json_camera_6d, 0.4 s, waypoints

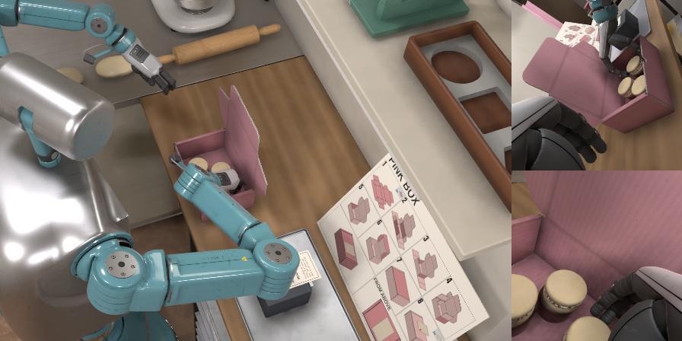R -97 53 1641, -23 38 90, 87 -34 37, 61, tips 15 9 124, 21 84 126, 4 85 126. L -251 -220 1686, 23 44 87, -81 -41 42, 36, tips 15 -21 124, 21 -72 125, 4 -72 125. Base. Camera 2353, 6 -55 -83
{"right": {"position": [-0.097, 0.053, 1.641], "rotation": [-0.444, -0.860, 0.253, 0.866, -0.340, 0.366], "gripper": 0.061, "thumb": [0.015, 0.009, 0.124], "index": [0.021, 0.084, 0.126], "middle": [0.004, 0.085, 0.126]}, "left": {"position": [-0.251, -0.220, 1.686], "rotation": [-0.540, 0.799, -0.265, -0.810, -0.407, 0.422], "gripper": 0.036, "thumb": [0.015, -0.021, 0.124], "index": [0.021, -0.072, 0.125], "middle": [0.004, -0.072, 0.125]}, "base": [0.000, 0.000, 0.000]}

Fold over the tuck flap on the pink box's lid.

{"right": {"position": [-0.094, 0.019, 1.590], "rotation": [-0.444, -0.860, 0.253, 0.866, -0.340, 0.366], "gripper": 0.061, "thumb": [0.016, 0.009, 0.124], "index": [0.021, 0.085, 0.126], "middle": [0.004, 0.085, 0.126]}, "left": {"position": [-0.251, -0.220, 1.686], "rotation": [-0.540, 0.799, -0.265, -0.810, -0.407, 0.422], "gripper": 0.036, "thumb": [0.015, -0.021, 0.124], "index": [0.022, -0.073, 0.126], "middle": [0.004, -0.073, 0.125]}, "base": [0.000, 0.000, 0.000]}
